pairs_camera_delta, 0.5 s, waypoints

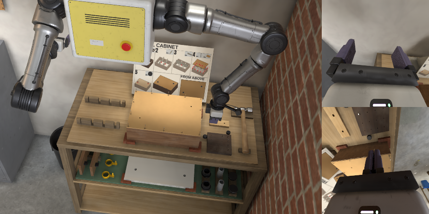R 250 62 1643, -5 69 73, -11 72 -69, 2. L -505 -343 1698, 5 -56 83, 99 16 4, 94. Base. Camera 1416, 5 -69 -73

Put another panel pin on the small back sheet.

R: position x=-122 y=+12 z=-16 rotation rx=+0.0 ry=-0.1 rz=+0.0 grip=-2 | L: position x=+0 y=+0 z=+0 | base forward=+0 left=+0 turn_left=+0.0
